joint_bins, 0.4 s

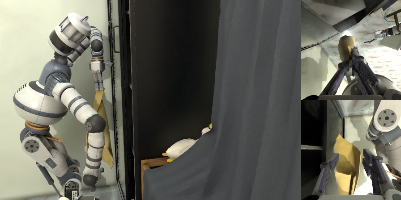R joints 80 48 18 81 -127 68 -14, 189 -216 531, 14 93 -34, -99 15 0, 63. L joints 155 14 83 115 -51 -70 -112, 260 -38 934, 0 -14 -99, -45 -88 12, 3. Torso joints 378. Camera 113 -1760 1406, 23 92 -31, 97 -25 -1

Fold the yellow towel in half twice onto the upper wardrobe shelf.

116 130 133 133 128 140 116 127 125 127 130 127 126 125 177 0 128
